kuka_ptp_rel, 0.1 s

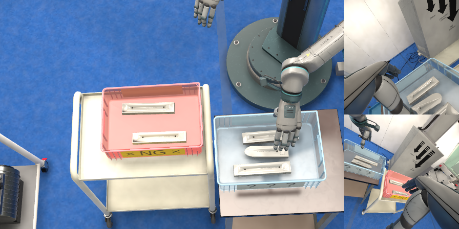R joints 157 29 54 116 95 60 -139, 464 0 1040, 0 0 -100, 95 31 0, 93, tips 15 -10 122, 21 103 119, 4 105 123, -13 105 119, -28 101 98. L joints 155 45 9 99 -78 -53 99, 604 405 931, 12 -7 -99, -72 -70 -4, 93, tips 15 10 122, 21 -103 119, 4 -105 123, -13 -106 119, -28 -102 98. Torso joints 704. Camera 1177 700 2571, -21 -32 -92, -71 70 -8

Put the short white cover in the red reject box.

R: PTP_REL {A1 -0.05, A2 0.06, A3 0.02, A4 0.14, A5 -0.16, A6 -0.03, A7 0.17}
L: PTP_REL {A1 -0.01, A2 -0.03, A3 -0.02, A4 0.02, A5 -0.04, A6 0.05, A7 0.04}
SET_torso({t1 -9.3})
